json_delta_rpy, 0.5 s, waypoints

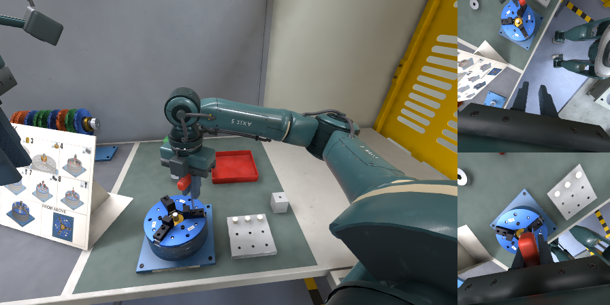R 440 -198 167, -2 5 -100, -86 -51 -1, 17. L 398 31 380, 0 0 -100, -96 27 0, 22. Base. Head -37 34. Camera 100 -53 526, 66 -50 -57, -60 -80 0

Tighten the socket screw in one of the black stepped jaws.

{"right": {"position": {"x": 0.6, "y": -0.2, "z": 0.6}, "rotation": {"roll": -0.9, "pitch": -0.7, "yaw": 68.2}, "grip": 0.00}, "left": {"position": {"x": 0.1, "y": -0.1, "z": -0.3}}, "base": {"forward": 0.1, "left": -0.2, "turn_left": 0.0}}
